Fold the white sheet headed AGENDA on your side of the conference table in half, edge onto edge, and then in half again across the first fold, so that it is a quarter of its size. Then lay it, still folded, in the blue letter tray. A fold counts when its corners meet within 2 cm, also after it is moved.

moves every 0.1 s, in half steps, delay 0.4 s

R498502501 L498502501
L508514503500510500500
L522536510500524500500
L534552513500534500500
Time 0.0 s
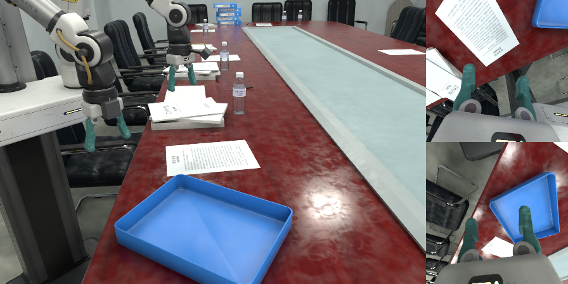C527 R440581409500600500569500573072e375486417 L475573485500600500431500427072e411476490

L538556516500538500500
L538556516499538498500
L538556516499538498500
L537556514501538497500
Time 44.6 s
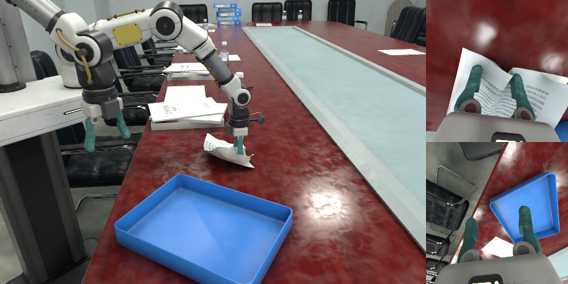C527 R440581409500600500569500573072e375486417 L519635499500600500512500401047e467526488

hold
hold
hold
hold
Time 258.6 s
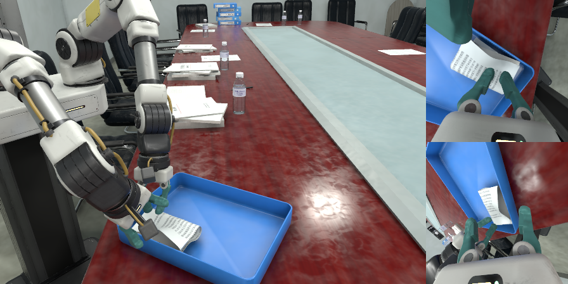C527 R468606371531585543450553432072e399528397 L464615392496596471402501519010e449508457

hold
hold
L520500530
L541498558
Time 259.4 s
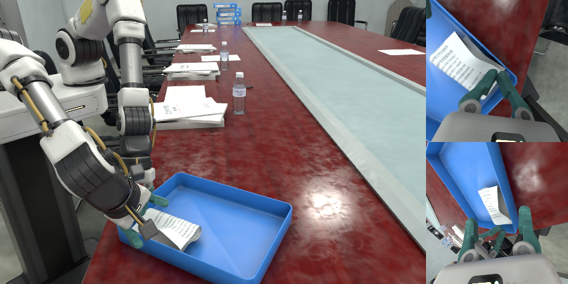C527 R468606371531585543450553432072e399528397 L457616392500593462400500501000e445504456

L523562536
L508572518
L498554501
L491522489
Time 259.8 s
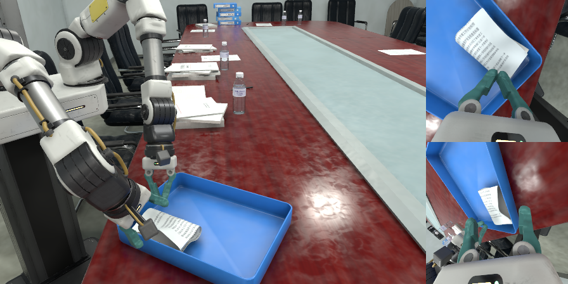C527 R468606372531585543450553432072e399528397 L468617406500593462400500501000e453505468

L489502485
L488498483
hold
L496502495
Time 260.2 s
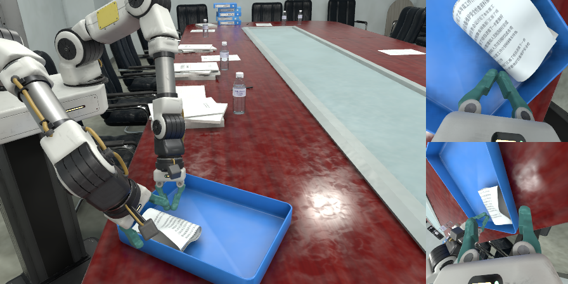C527 R468606371531585543450553432072e399528397 L471629410499593462400500501000e459514468

hold
hold
hold
hold
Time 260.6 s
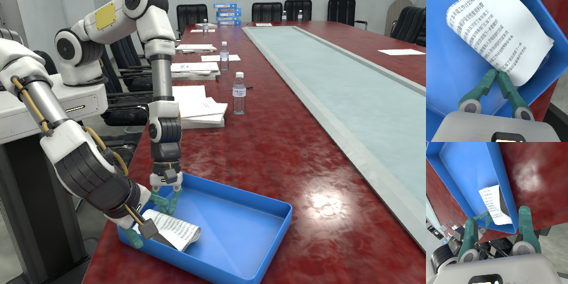C527 R468606372531585543450553432072e399528397 L469629407500593462400500501000e457514465

L503496507
L506486513
L500456511
L491432500
L473440475
L454464450
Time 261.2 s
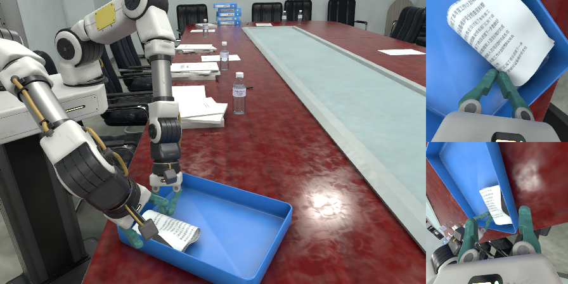C527 R468606371531585543450553432072e399528397 L469629407500593462400500501000e457514465

L441490432
L441508426
L448534438
L461550452
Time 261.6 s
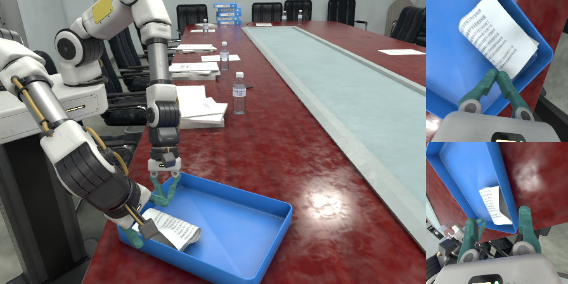C527 R468606372531585543450553431072e399528397 L468618407500593462400500501000e454505468

L478548475
L491536491
L498526501
L499524503
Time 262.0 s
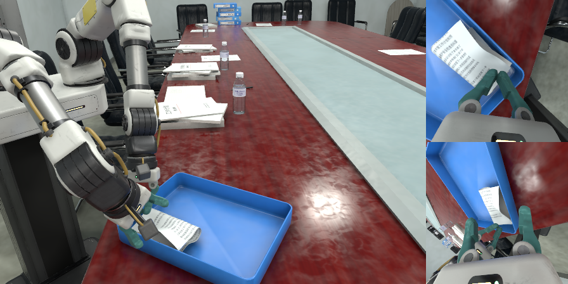C527 R468606371531585543450553432072e399528397 L457619393500593463400500501000e446506455

L499524503
L499522503
L498516501
hold
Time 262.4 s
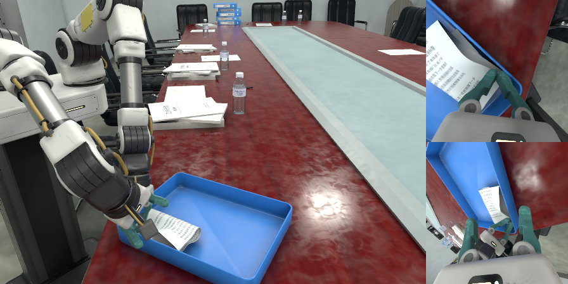C527 R468606372531585543450553432072e399528397 L454627390500593463400500501000e446512449

hold
hold
hold
L498496501
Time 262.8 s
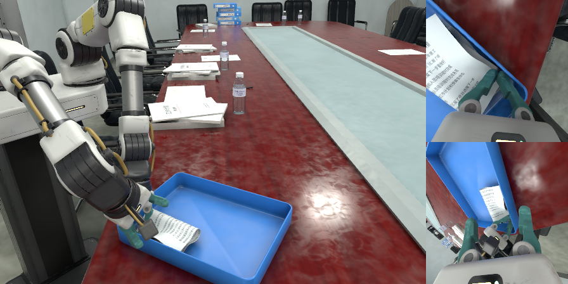C527 R468606371531585543450553432072e399528397 L454631390500593462400500501000e446516448

L498490501
L498486501
L500486500
L500486500
L498486501
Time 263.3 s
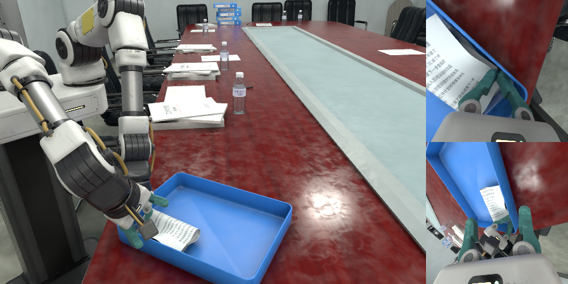C527 R468606371531585543450553432072e399528397 L454631390500593462400500501000e446516448

L498486501
L498484501
L501476502
L501468502
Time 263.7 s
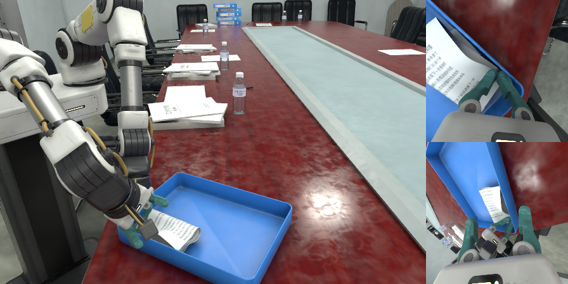C527 R468606371531585543450553432072e399528397 L454628390500593462400500501000e446513449

L503462503
L502464504
L501478502
L498492501
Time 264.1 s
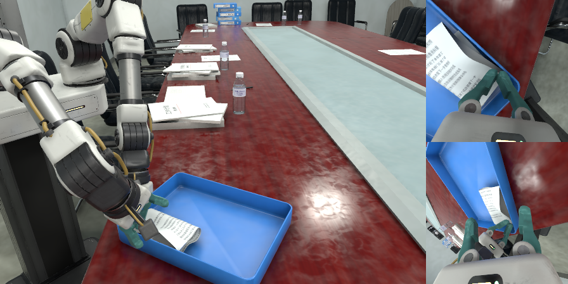C527 R468606371531585543450553432072e399528397 L454624390500593462400500501000e445510450

hold
hold
R472470486 L500464504500500500515
R443442471 L504428509500500500527
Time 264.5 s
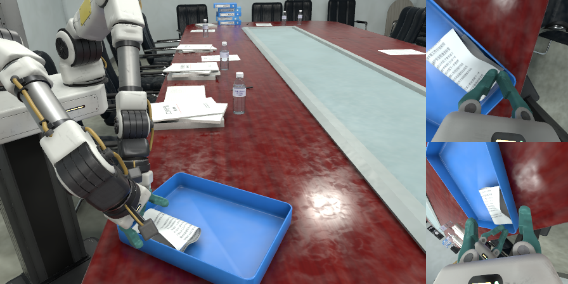C527 R468606372531585543450553432072e399528397 L455618390500593462400500501000e444506453

R419430466 L511414526
R408444471 L519428542500500500539
R402460476 L533444560
R393470480 L541454573500500500524
R387474482 L544460583
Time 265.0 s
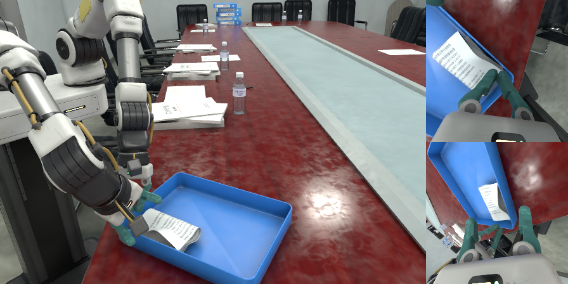C527 R463600369531585543450553432072e397521397 L455611391500593462400500501000e443501457

R387474482 L542462584500500500511
R387476482 L545462585
R392478484 L545462585501500502512
R428486490 L545462585
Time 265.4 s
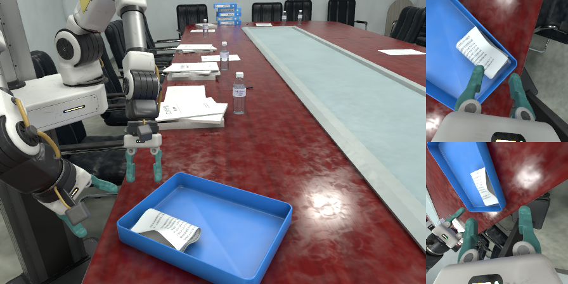C527 R444591364532585543450553432072e390507397 L461598402500593462400500501050e442492470

L540464581
L528476553
L512492521
hold
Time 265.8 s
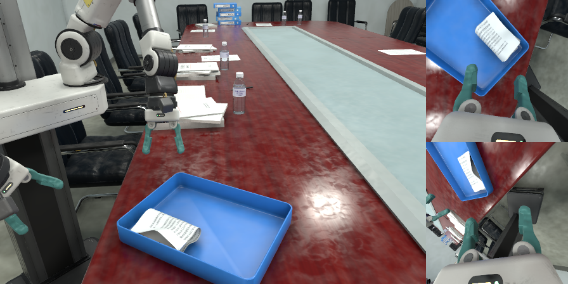C527 R422587360532585543450553431072e381497397 L470590418500593462400500500071e442487486

hold
hold
hold
hold
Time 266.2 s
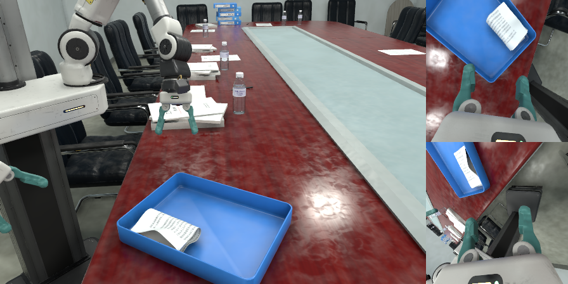C527 R419586360531585543450553432072e380496397 L476585429500593462400500500072e439486494

hold
hold
hold
hold
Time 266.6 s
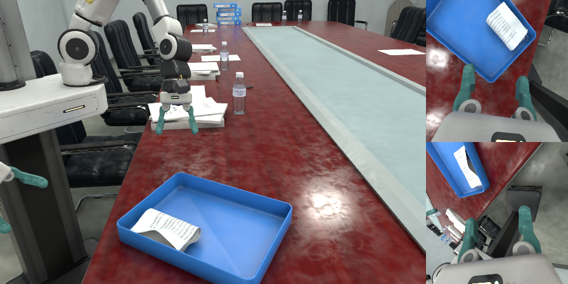C527 R419586360531585543450553432072e380496397 L476585429500593463400500501072e439486494

hold
hold
hold
hold
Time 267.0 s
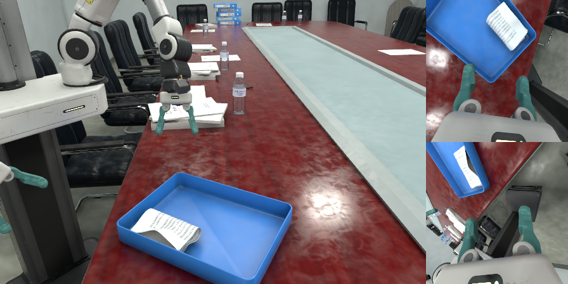C527 R419586360531585543450553432072e380496397 L476585429500593463400500500072e439486494

done
